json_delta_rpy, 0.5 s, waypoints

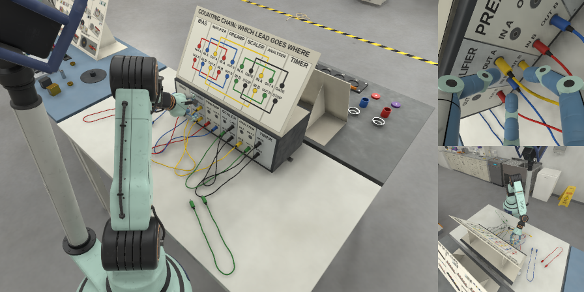R 526 370 134, 74 1 -67, -67 -1 -74, 34, tips 0 -23 146, 22 13 147, -22 14 147. Base. Camera -130 -355 925, 52 46 -72, 66 -75 0

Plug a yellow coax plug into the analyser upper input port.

{"arm": {"position": {"x": -63.4, "y": 21.8, "z": 8.9}, "rotation": {"roll": 1.1, "pitch": 9.6, "yaw": 26.4}, "grip": 0.21, "thumb": {"thumb_x": 0.0, "thumb_y": -0.3, "thumb_z": -0.3}, "index": {"index_x": -1.6, "index_y": -0.9, "index_z": -0.2}, "middle": {"middle_x": 2.1, "middle_y": -2.4, "middle_z": -0.6}}, "base": {"forward": -0.1, "left": 0.0, "turn_left": 0.0}}
